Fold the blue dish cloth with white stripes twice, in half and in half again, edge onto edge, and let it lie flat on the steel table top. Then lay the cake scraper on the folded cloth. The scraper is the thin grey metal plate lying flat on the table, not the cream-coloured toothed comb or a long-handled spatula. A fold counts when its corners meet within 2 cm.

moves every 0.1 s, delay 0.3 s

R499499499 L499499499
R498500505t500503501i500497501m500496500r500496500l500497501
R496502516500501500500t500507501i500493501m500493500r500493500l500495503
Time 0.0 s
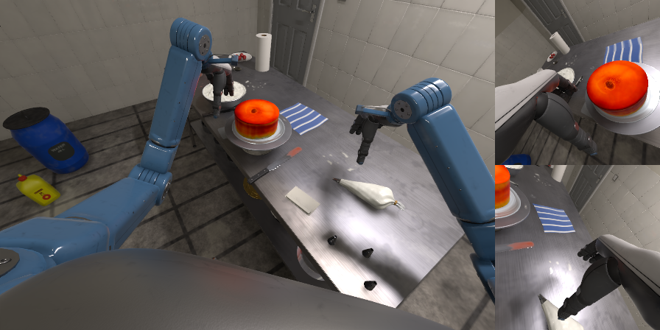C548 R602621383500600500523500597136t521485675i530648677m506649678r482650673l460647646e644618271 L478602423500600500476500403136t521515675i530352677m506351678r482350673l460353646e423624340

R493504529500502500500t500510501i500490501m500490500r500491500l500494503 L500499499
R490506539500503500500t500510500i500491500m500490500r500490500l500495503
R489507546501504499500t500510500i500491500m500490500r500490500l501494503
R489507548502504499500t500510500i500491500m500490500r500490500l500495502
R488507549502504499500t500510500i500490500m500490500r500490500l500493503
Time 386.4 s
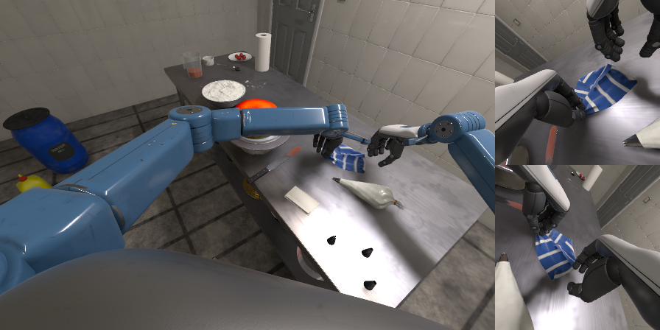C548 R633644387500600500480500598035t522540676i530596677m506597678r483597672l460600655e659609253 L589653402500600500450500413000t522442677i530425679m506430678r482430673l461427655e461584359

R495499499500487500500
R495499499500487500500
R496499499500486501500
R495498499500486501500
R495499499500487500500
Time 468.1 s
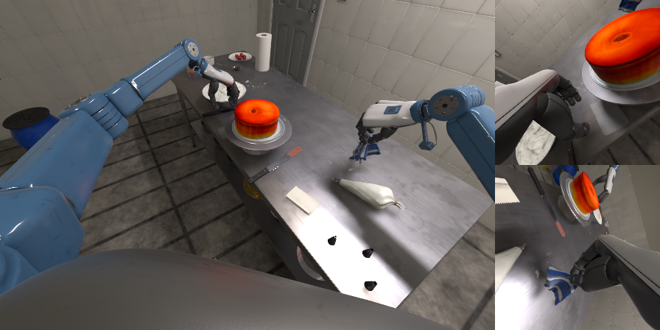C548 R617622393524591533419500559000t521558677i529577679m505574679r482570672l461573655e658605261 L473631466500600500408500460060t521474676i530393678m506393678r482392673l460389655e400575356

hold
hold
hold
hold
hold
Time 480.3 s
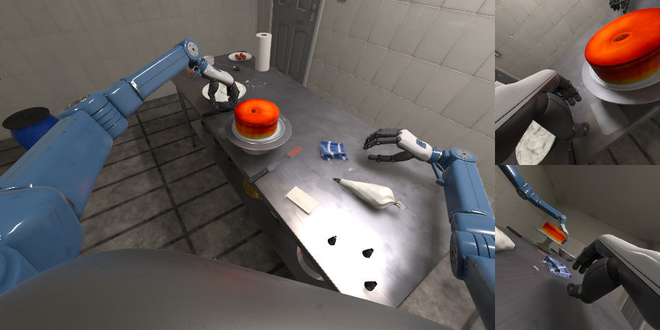C548 R636649403435564541446423534038t521536676i530596678m505597678r482597673l461600655e636618281 L473631465500600500408500460060t521474676i530393678m506393678r482392673l460389655e400575356

R491486500494509491500e510508476
R490486500493510491500e512504478
R490486501493510491500e511500482
R489488502493510492500
R489489502493510492500
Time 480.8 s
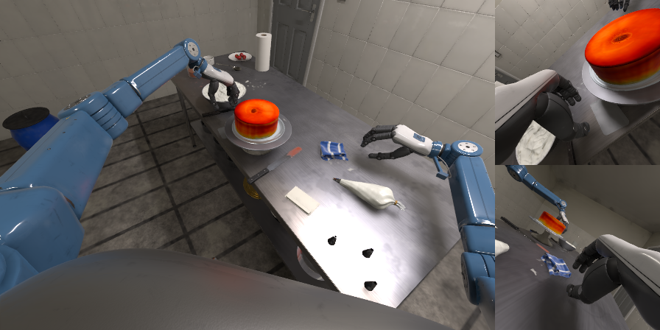C548 R633646403448576539441435548044t521534677i530599678m505599678r482600673l461603655e640623270 L473631465500600500408500460060t521474676i530393678m506393678r482392673l460389655e400575356

R487491503493510492500
R487491503493511493500
R486492504492511493500
R486494504492511493500
R484495504492510494500
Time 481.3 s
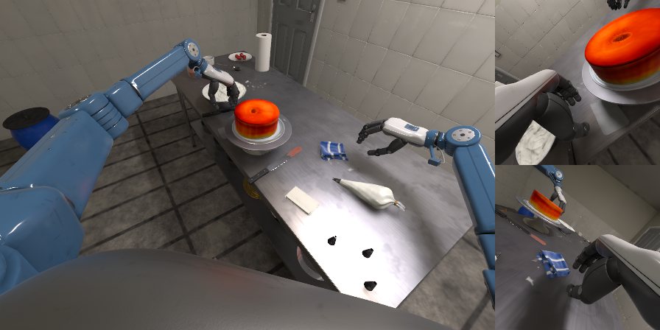C548 R628643405467588534443453567044t521534677i530599678m505599678r482600673l461603655e646622261 L473631466500600500408500460060t521474676i530393678m506393678r482392673l460389655e400575356

R484497504491511495500
R485497505491511495500
R484499505491511495500
R484499505492511494500
R484500505492511494500
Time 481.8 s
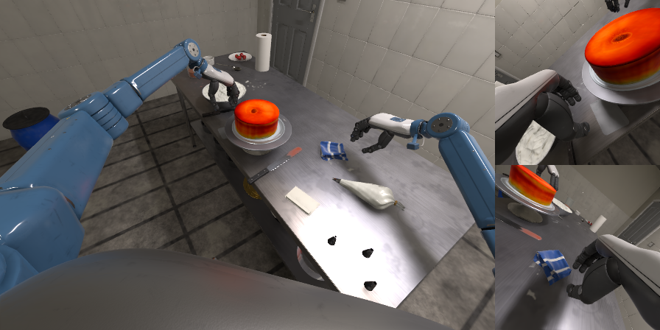C548 R622642407483596522454472584044t521534677i530599678m505599678r482600673l461603655e649617262 L473631466500600500408500460060t521474676i530393678m506393678r482392673l460389655e400575356

R485500505491510495500
R484501505491510495500
R486501505492510495500
R487503505492509495500
R489508504493508496500
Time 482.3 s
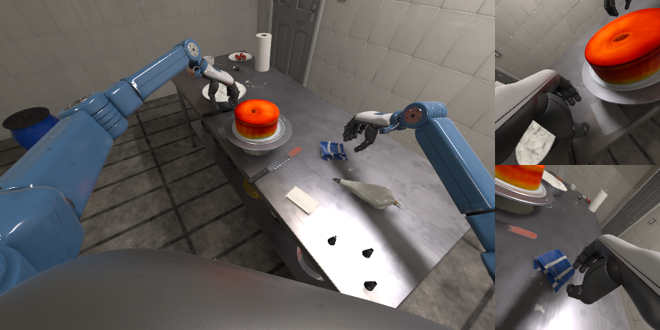C548 R615643409495600507470492595044t521534677i530599678m505599678r482600673l461603655e647614271 L473631465500600500408500460060t521474676i530393678m506393678r482392673l460389655e400575356

R490513503495506497500
R493517500497504498500
R496518499499502499500
R499517499
R500514499500500500500
